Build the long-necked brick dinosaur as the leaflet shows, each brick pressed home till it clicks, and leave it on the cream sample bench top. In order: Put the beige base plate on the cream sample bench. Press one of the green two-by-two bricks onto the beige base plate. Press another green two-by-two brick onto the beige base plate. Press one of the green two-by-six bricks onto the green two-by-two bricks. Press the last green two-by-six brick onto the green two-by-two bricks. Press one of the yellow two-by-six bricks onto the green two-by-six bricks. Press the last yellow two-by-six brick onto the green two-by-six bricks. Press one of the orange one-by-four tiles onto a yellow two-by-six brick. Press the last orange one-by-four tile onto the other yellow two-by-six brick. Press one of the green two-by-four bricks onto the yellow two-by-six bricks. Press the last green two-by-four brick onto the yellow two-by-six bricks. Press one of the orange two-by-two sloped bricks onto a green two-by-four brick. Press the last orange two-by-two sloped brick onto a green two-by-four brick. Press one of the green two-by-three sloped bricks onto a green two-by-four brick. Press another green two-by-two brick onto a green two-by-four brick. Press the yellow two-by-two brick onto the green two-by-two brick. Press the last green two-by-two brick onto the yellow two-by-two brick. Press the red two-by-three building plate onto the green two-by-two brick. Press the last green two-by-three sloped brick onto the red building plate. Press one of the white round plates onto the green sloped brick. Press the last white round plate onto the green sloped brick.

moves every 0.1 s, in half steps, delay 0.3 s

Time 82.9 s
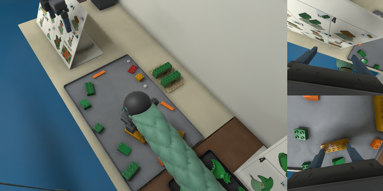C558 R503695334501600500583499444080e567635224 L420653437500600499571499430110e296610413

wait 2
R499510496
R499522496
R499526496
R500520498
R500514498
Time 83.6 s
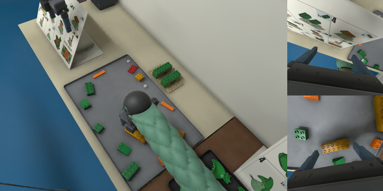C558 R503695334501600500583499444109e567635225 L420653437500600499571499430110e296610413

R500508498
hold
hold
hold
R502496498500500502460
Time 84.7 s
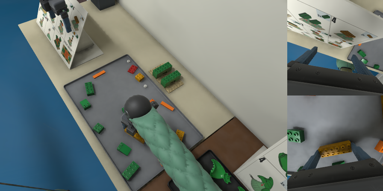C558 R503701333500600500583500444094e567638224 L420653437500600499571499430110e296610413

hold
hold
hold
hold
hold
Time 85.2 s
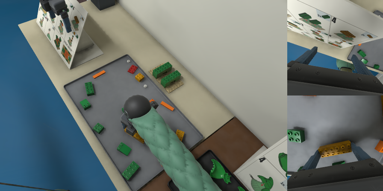C558 R503701334500600500583500444094e567638224 L420653437500600499571499430110e296610413

hold
R502476500500502500500
R505452507500504500500
R517440535500508500500
R527448566500510500500
R537466586500512500500
R541478596500512500500
R543484598500514500500
R541484596502512500500
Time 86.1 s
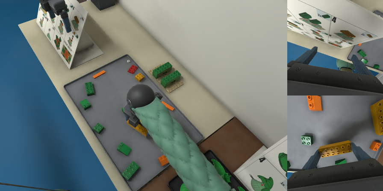C558 R506691341500600500580500440094e567634229 L420652437500600499571499430110e296610413

R541486596502512498500
R541488596502512498500
R543488594502512500500
R545486597502512500500
R543484596502512498500
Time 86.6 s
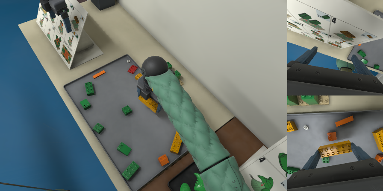C558 R517687366500600499573500432094e563631248 L420653437500600499571499430110e296610413

R541482598502512498500
R542484600502512500500
R541488594502512500500
R529504568502510498500
R518520539502508498500
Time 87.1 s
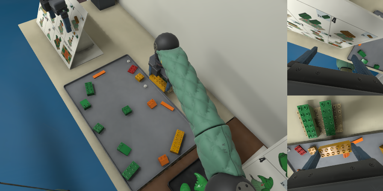C558 R529684394500600499565499424094e554627271 L420653437500600499571499430110e296610413

R509524513
R504516501
hold
R498500498
hold
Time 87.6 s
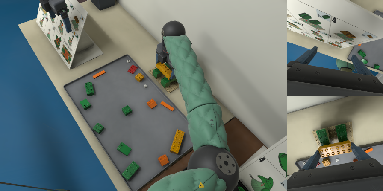C558 R535687407500600499559499419094e548626280 L420653437500600499571499430110e296610413

hold
hold
hold
hold
hold
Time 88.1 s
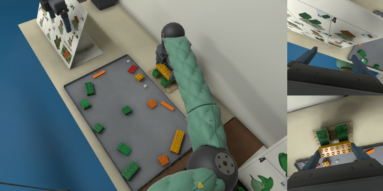C558 R535688407500600499559499420094e548627280 L420653437500600499571499430110e296610413

hold
R499496496
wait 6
R500498498
R500502498
R499504496
R501504496
R502502498
R502504498
R499512496
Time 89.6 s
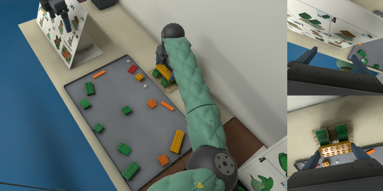C558 R535689407500600499559499419094e548627280 L420653437500600499571499430110e296610413

R499522496
R499526496
R499528496
hold
R499522496500500500500
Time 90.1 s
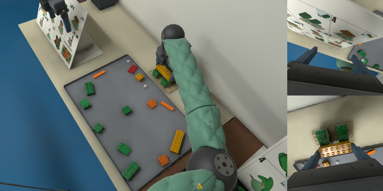C558 R535690407500600500559500420094e548628280 L420652436500600499571499430110e296610413

R499512496
R499502496
R499500496
hold
hold
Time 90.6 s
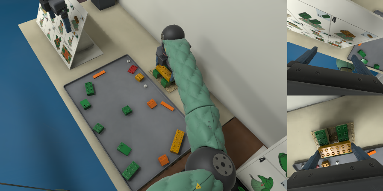C558 R535691407500600500559500420094e548628280 L420653437500600499571499430110e296610413

hold
R499500496500500500515
hold
hold
hold
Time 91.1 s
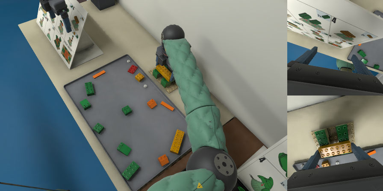C558 R535691407500600500559500420094e548628280 L420653437500600499571499430110e296610413

hold
hold
R497472496e489500516
R498450490500504500500
R505446460502516500500
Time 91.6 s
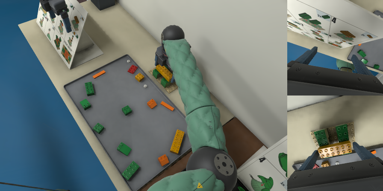C558 R535691407500600500559500420109e548628280 L420653437500600499571499430110e296610413

R512462426500530500500
R517484401500536500500
R515500391500538502500
R513512387500538502500
R512512386498538500500
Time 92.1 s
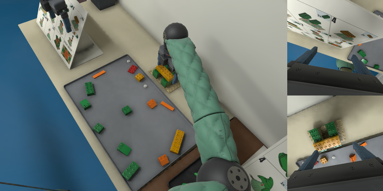C558 R536682397500600500547500412109e553626272 L420653437500600499571499430110e296610413

R511514388498538500500
R513514389498538502500
R513514387500538502500
R514512385500538500500e516524403
R515510387498536500500
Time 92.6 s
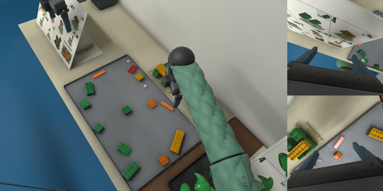C558 R540685370501600500516500401109e564630247 L420653437500600499571499430110e296610413

R515510387498536502500
R513510389500538502500
R514512391500538500500
R510522417498530500500
R505528450498520500500
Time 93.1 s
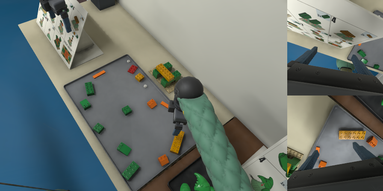C558 R543688341500600500483500401109e568634219 L420652437500600499571499430110e296610413

R500528480
R501518494500504500500
R502508498
hold
hold
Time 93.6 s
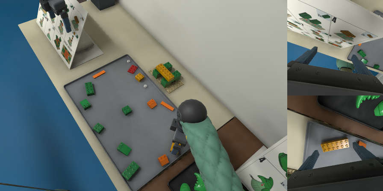C558 R545694327500600500464500407109e569636202 L420653437500600499571499430110e296610413

hold
R502510498
R504522497
R501526496
R499520496
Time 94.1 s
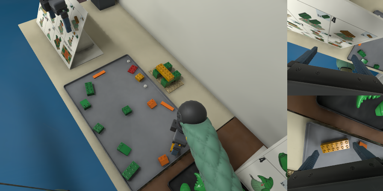C558 R545695327500600500464500407109e568636202 L420652437500600499571499430110e296610413

R499514496
R502508498
hold
hold
hold
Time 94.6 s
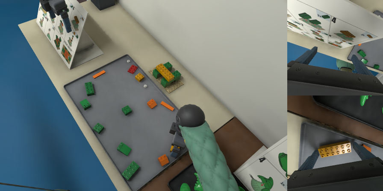C558 R545701327500600500464500407109e568638202 L420653437500600499571499430110e296610413

R500496498500500500460
R500496498500500500460
R500498498500500500460
R500498498500500500460
R500498498500500500490
R500498498500500500490
R499498496500500500490
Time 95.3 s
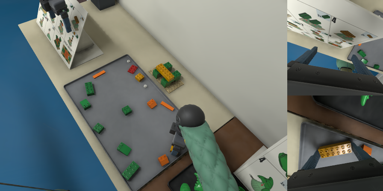C558 R546701327500600500464500407095e568638202 L420653437500600499571499430110e296610413

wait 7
R500500500
hold
R502500498
hold
hold
R500476498500498500500
R499452504500494500500
R498440533500484500500
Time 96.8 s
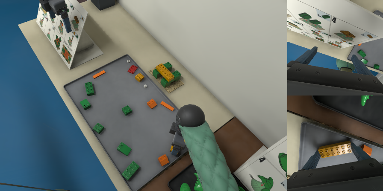C558 R546701327500600500464500407094e568638202 L420653437500600499571499430110e296610413

R496444564500472500500
R495458591500468500500
R496470603500466500500
R494478607502466500500
R496478605502466500500
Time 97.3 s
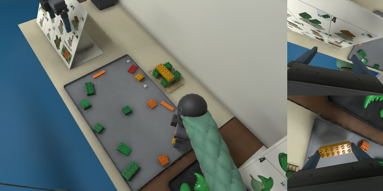C558 R545691333500600500474500403094e569635209 L420652437500600499571499430110e296610413

R496478605502466500500
R497476609502466500500
R496478607502468500500
R497478609502466500500
R498480604502466498500
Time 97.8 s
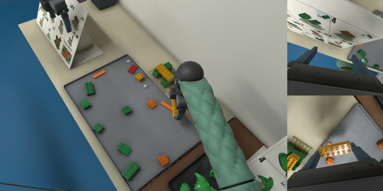C558 R544685361500600499504499400094e566632236 L420653437500600499571499430110e296610413

R496478605502466498500
R496476605502466500500
R496480603502468500500
R497496600502466500500
R497518590502468498500
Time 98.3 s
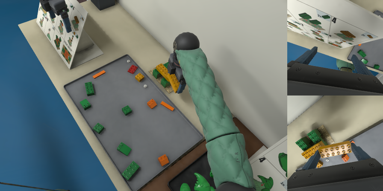C558 R543681389500600499534500406094e558627262 L420653437500600499571499430110e296610413

R498536553502478498500
R500542518502488498500
R504536497502494500500
R501520496
hold
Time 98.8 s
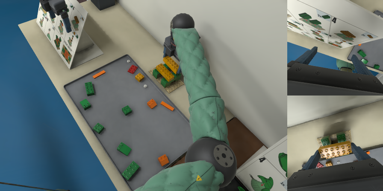C558 R542683412500600499558500418094e546623284 L420653437500600499571499430110e296610413

hold
R500498498
hold
hold
hold
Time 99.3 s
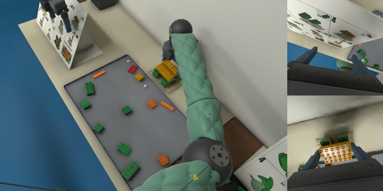C558 R542688413500600500560500420094e545626285 L420653437500600499571499430110e296610413

hold
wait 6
R497498494500502500500
R494500491
R494502491
R497502494
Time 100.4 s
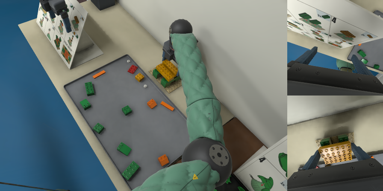C558 R543688413500600500560500420094e545626285 L420653437500600499571499430110e296610413

R497502496
R497502496
R499502496
R500504498
R502512498
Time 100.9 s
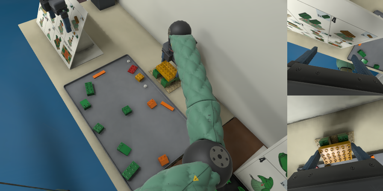C558 R542689412500600500559500419094e545627284 L420653437500600499571499430110e296610413

R502522498
R502526498
R502528498
hold
hold
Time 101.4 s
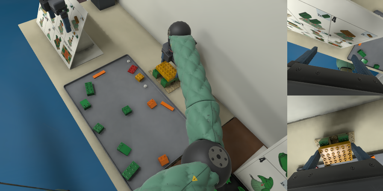C558 R541690412500600500559500419094e545627284 L420652436500600499571499430110e296610413

R502512498
R501502496
R501500496
hold
R499500496
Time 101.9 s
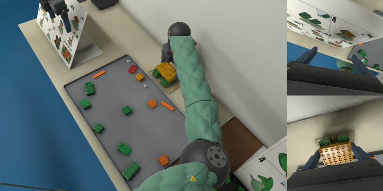C558 R541691412500600500559500419094e545627285 L420653437500600499571499430110e296610413

hold
R499500496500500500514
R499500496500500500510
hold
hold
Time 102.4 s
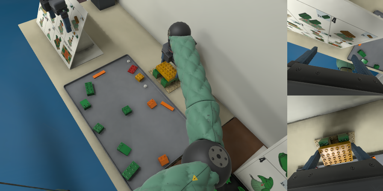C558 R542691412500600500559500419094e545627284 L420653437500600499571499430110e296610413

hold
hold
hold
hold
hold
hold
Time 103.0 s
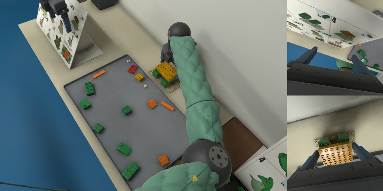C558 R542691412500600500559500419104e545627284 L420653437500600499571499430110e296610413

R499472496
R498450490500498500500
R497448462500492500500
R491470431500484500500
R492492406500480500500
R490508396500480502500e538526423
R491520390498480502500
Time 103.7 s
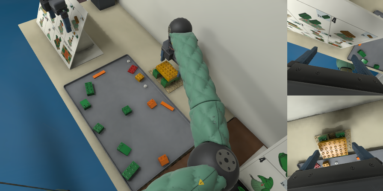C558 R541684407500600500562500422104e548624281 L420653437500600499571499430110e296610413

R488522388498480500500
R489522390500480500500
R490522394500480500500
R493528420498484502500
R495532454498488502500
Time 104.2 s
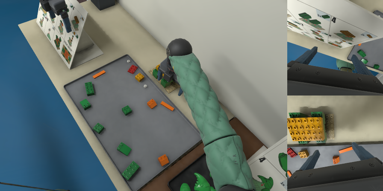C558 R538687379501600501576500435104e562628253 L420653437500600499571499430110e296610413

R498530478
R498522490
R499508496
hold
hold
